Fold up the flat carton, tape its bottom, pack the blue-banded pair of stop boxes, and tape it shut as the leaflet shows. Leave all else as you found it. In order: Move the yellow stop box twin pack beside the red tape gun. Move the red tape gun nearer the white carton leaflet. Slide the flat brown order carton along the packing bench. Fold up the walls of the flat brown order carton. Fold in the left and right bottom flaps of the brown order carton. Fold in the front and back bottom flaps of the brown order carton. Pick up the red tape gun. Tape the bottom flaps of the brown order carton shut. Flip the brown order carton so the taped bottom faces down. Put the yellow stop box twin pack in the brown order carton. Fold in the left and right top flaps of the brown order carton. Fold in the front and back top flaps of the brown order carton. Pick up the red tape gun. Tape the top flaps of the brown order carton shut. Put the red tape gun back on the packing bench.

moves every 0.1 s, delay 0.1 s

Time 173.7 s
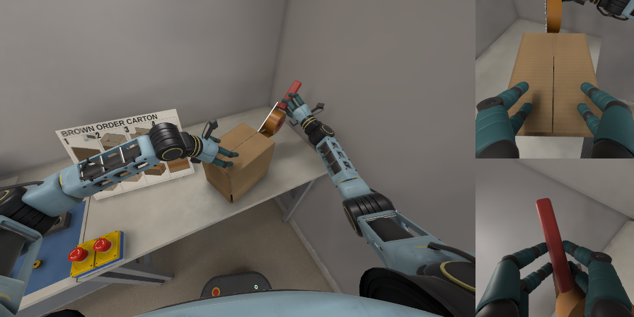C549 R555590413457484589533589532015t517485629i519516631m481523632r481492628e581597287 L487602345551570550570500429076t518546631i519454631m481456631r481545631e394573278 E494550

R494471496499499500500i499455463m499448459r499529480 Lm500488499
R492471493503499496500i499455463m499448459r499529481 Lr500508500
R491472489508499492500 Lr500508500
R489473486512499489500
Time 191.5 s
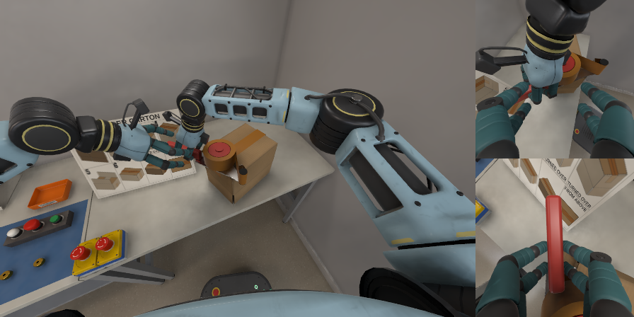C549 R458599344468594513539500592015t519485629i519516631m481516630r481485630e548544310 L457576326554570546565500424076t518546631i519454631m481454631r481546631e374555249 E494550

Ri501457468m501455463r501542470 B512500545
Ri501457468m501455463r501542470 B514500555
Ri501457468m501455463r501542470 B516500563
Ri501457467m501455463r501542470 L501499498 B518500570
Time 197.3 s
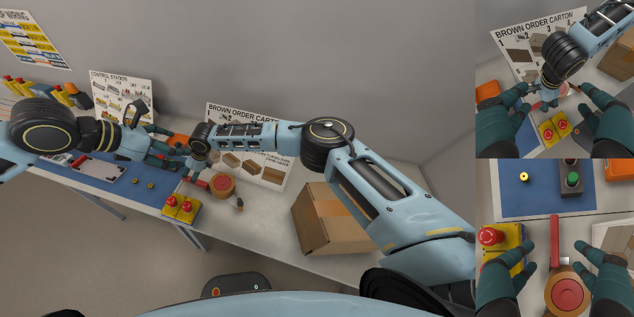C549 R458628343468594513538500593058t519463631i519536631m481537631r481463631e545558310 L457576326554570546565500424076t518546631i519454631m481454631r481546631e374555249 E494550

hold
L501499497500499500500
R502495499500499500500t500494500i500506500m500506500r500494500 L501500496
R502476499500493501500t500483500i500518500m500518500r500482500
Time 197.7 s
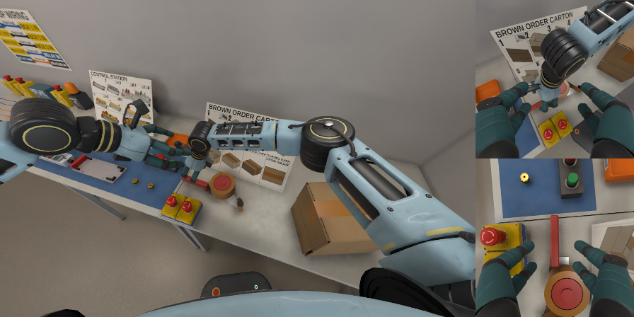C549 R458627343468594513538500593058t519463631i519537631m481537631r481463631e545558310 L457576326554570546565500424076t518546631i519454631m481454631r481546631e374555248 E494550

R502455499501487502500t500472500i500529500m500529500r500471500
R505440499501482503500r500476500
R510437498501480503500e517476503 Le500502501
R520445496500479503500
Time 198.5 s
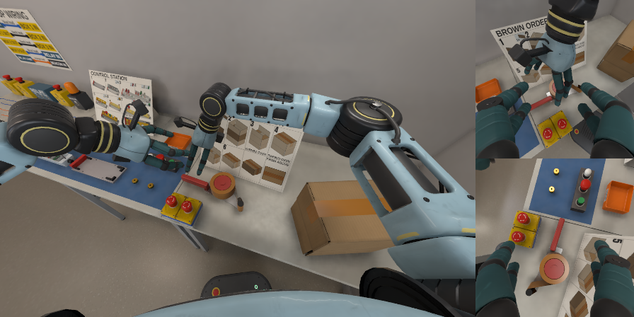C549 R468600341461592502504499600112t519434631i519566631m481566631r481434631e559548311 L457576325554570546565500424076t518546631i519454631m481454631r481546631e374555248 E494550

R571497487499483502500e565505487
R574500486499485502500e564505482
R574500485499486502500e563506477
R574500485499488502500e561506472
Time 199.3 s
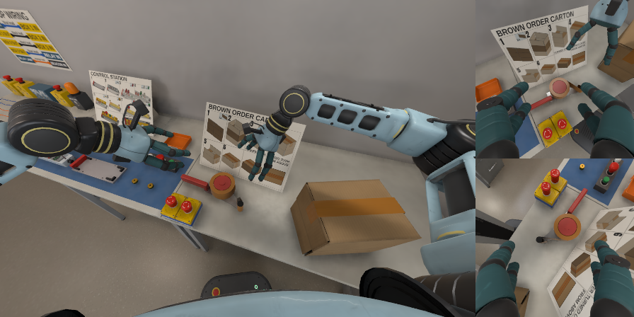C549 R513599333456589490475499597112t519434631i519566631m481566631r481434631e599551297 L457576325553571547566500425076t518546631i519454631m481454631r481546631e374555248 E494550

R573501485498496502500
R574501485498499502500
R573501485498501502500
R574501485498503502500
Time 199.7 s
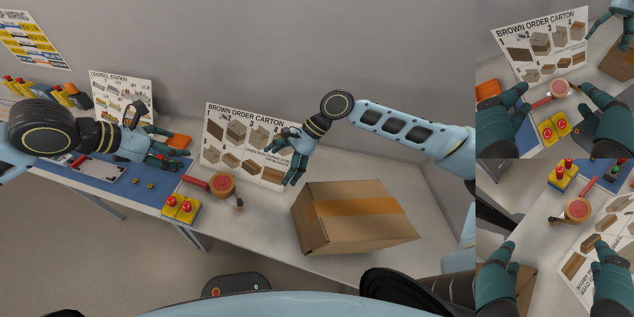C549 R536599329454588488472499596112t519434631i519566631m481566631r481434631e613552282 L457576325553571547566500425076t518546631i519454631m481454631r481546631e374555248 E494550

R573500485498505502500
R574500485499506502500
R573500485499508502500
R574501484499510502500
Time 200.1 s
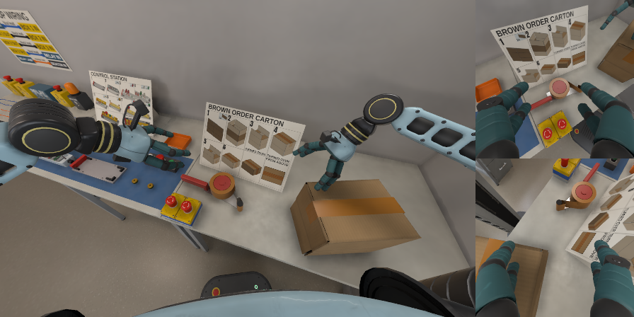C549 R559599324450586489477499597112t519434631i519566631m481566631r481434631e622552265 L457576325553571547566500425076t518546631i519454631m481454631r481546631e373555248 E494550

R573501484499513502500
R574501484499515502500e507496454
R573500484499516503500e504498458
R573500484499518503500
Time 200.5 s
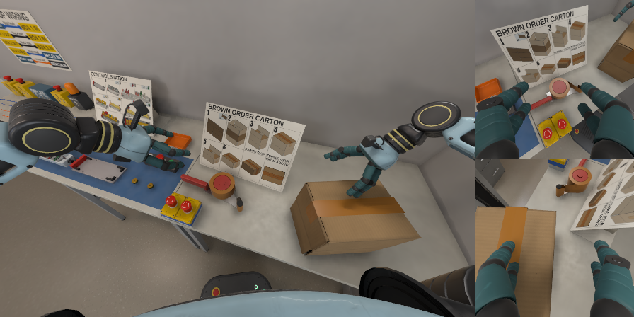C549 R582599320447584496491499600112t519434631i519566631m481566631r481434631e626550249 L457576326553571547566500425076t518546631i519454631m481454631r481546631e373555249 E494550

R573500484499519503500
R573501484500521502500
R572501483500522502500
R572501483500523502500
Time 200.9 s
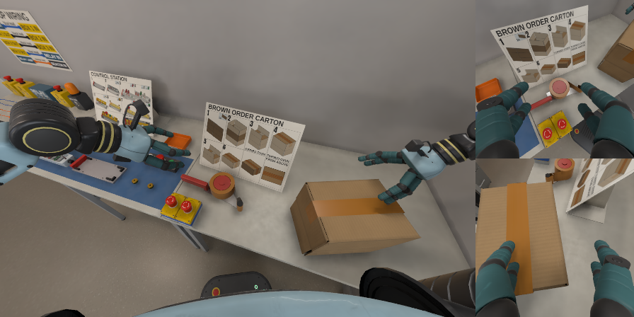C549 R605599316444582507512499599112t519434631i519566631m481566631r481434631e626549237 L457577326553571547566500425076t518546631i519454631m481454631r481546631e373555249 E494550

R571500484500524502500
R569502484500525502500e498502486
R565506485500526501500
R555515486501526501500
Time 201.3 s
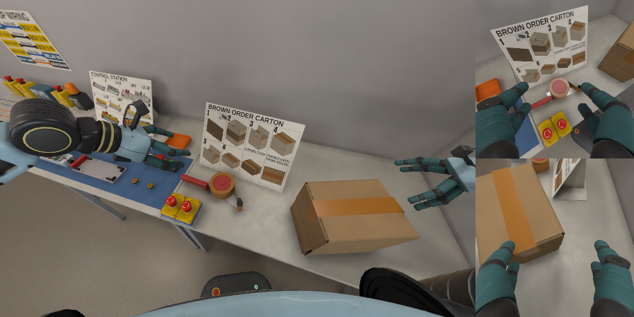C549 R630600311445580524540500592112t519434631i519566631m481566631r481434631e625549230 L457577326553571547566500425076t518546631i519454631m481454631r481546631e373555249 E494550

R543526489501526501500
R525541492501523501500
R510554495501519501500
R497564496500513500500
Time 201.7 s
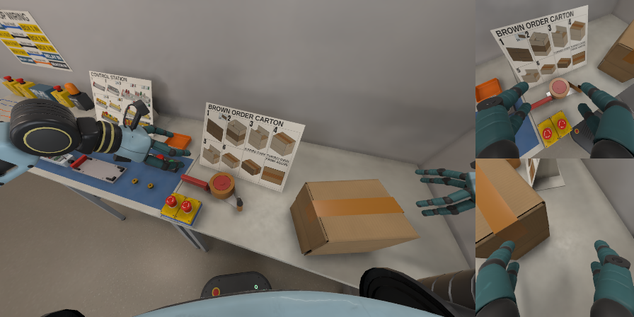C549 R641608309451579537560500580112t519434631i519566631m481566631r481434631e624550228 L457577326553571547566500425076t518546631i519454631m481454631r481546631e373555249 E494550

R490566497
R491549497500504499500
R494528497
hold
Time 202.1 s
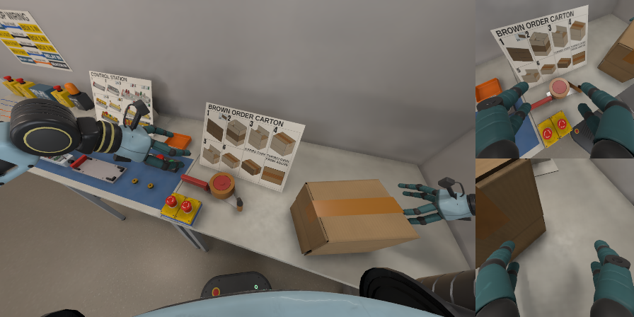C549 R639627308454578541567500574112t519434631i519566631m481566631r481434631e624552228 L457577326553571547566500425076t518546631i519454631m481454631r481546631e373555249 E494550

hold
R499500498
hold
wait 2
R498499499 L497500498
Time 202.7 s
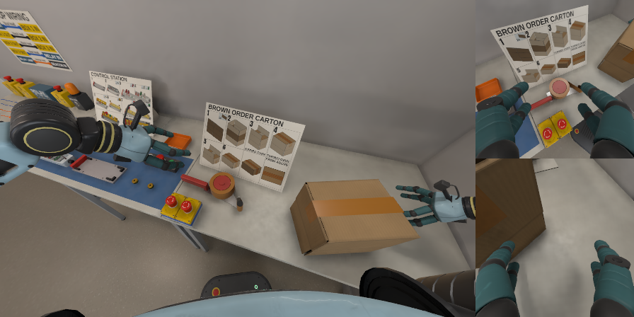C549 R638629308455579542567500574112t519434631i519566631m481566631r481434631e624553228 L457577326553571547566500425076t518546631i519454631m481454631r481546631e373555249 E494550

hold
R498499499
hold
hold
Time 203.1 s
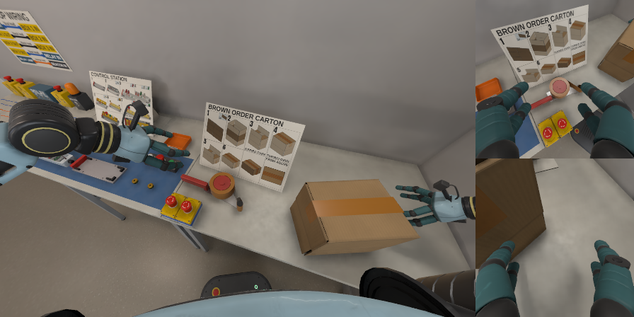C549 R638628308455579542567500574112t519434631i519566631m481566631r481434631e624553228 L456577326553571547566500425076t518546631i519454631m481454631r481546631e373555248 E494550

hold
L517510493498502494500t500511500i500489500m500489500r500511500
R499499499 L536521487495504488500t500520500i500480500m500480500r500520500
L552530481493506483500
L557533479492506481500r500512499
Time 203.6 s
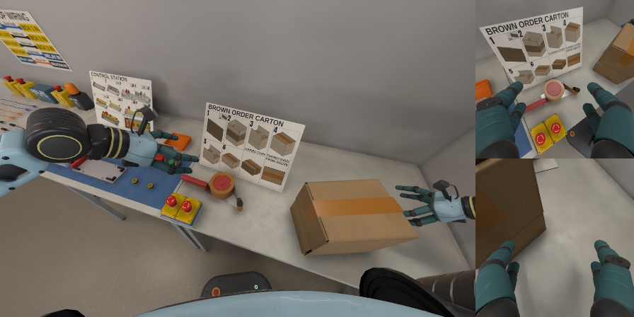C549 R638628308455579542567500574112t519434631i519566631m481566631r481434631e624553228 L463581324559568543564493423103t518560631i519441632m481441632r481558632e374557250 E494550

L559535478492506480500m500496499
L559535478492506480500
L560535477492506480500
L560535477492506480500e519537520
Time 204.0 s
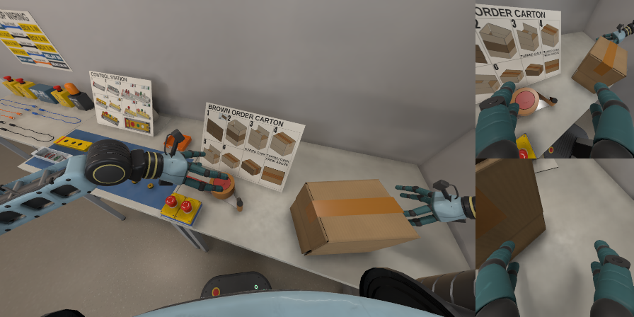C549 R638629308455579542567500574112t519434631i519566631m481566631r481434631e624553228 L482592317575558533555474421111t518566631i519434631m481434631r481566631e377565255 E494550

L560535477492506480500
L560535477492506480500
L560535478492506480500
L560535478492506480500
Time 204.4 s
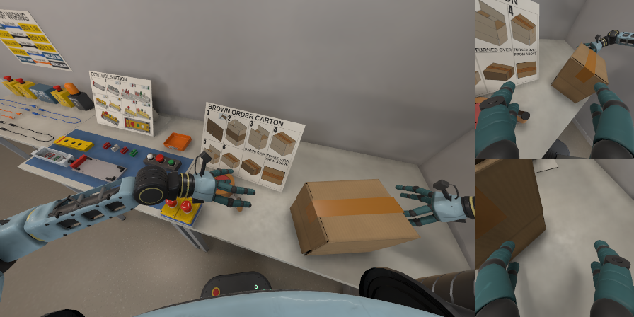C549 R638628308455579542567500574112t519434631i519566631m481566631r481434631e624552228 L502602310587543523542456421111t518566631i519434631m481434631r481566631e384577262 E494550

L559536478492505480500
L560536478492505480500
L560537478492505480500
L560537478492505481500
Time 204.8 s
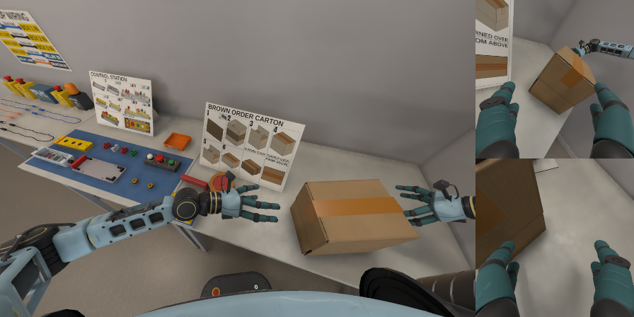C549 R638628308455579542567500574112t519434631i519566631m481566631r481434631e624552228 L521613303596524513525441424111t518566631i519434631m481434631r481566631e396592266 E494550

L560536479492505481500
L557534479490504481500
L541524484476502484500
L522513490460500489500
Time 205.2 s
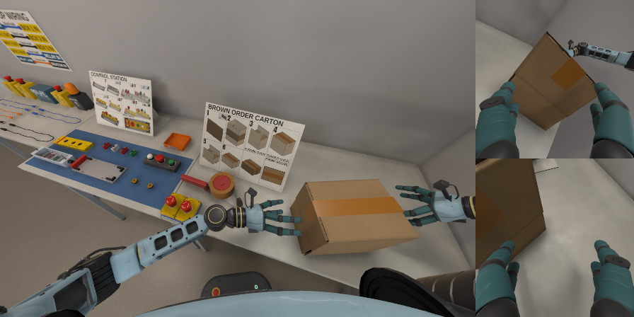C549 R638628308455579542567500574112t519434631i519566631m481566631r481434631e624552228 L540624296600505505507430429111t518566631i519434631m481434631r481566631e417611257 E494550

L507505496448499494500e506500506
L501501499442499496500e496494514
L499501500441499497500
L499500499440500497500
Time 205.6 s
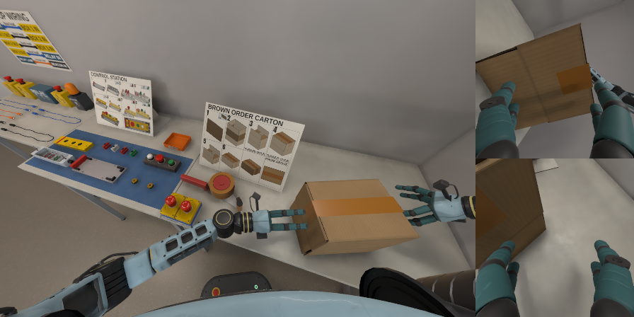C549 R638628308455579542567500574112t519434631i519566631m481566631r481434631e624552227 L544626295600500505500401486111t518566631i519434631m481434631r481566631e423613256 E494550

L499500499440500497500
L499499499440500497500
L499499499440500497500
L499500499440500496500e499496507
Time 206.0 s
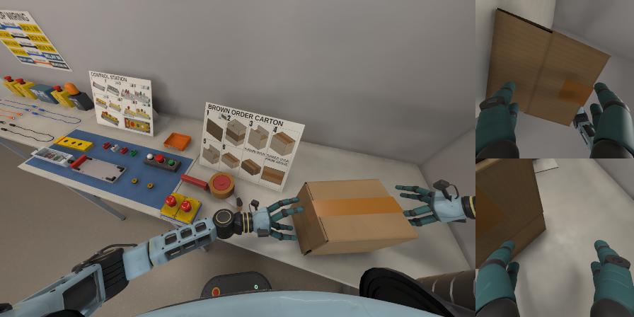C549 R638628308455579542567500574112t519434631i519566631m481566631r481434631e624552228 L544626295600500505498410543111t518566631i519434631m481434631r481566631e421611259 E494550

L499500499440500496500e501499502
L499500499440500496500
L499499499440500497500
L499499499443500497500
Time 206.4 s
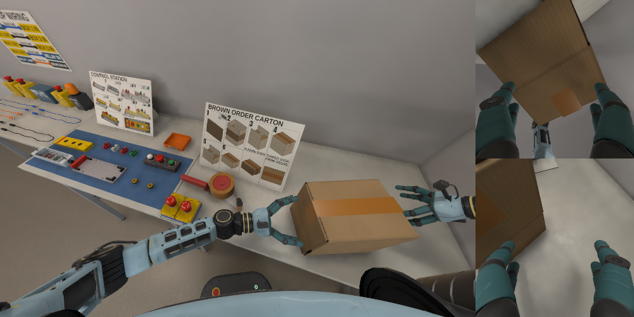C549 R638628308455579542567500574112t519434631i519566631m481566631r481434631e624552228 L544626295600500505495456590111t518566631i519434631m481434631r481566631e421610261 E494550

L499500499458500498500
hold
hold
hold
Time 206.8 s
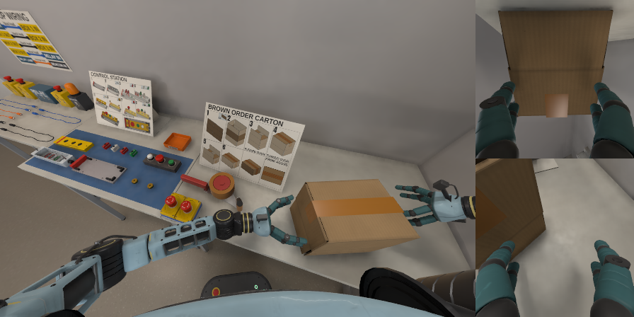C549 R638628308455579542567500574112t519434631i519566631m481566631r481434631e624552228 L544627295600500505495499600111t518566631i519434631m481434631r481566631e420608264 E494550

hold
L499499499
R496499499 L502499501500501499500
R490498499500501500500 L508498505500502499500
R486498499 L512498507
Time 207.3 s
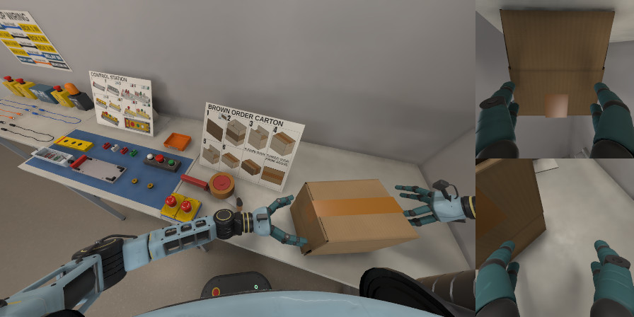C549 R637628308455579542567500574112t519434631i519566631m481566631r481434631e624552228 L544627295600500505495500600111t518566631i519434631m481434631r481566631e420608264 E494550

R484498499500501500500 L514498505500502500500
R485498499 L514499502
R485498499 L513499500
R488495498 L510496500
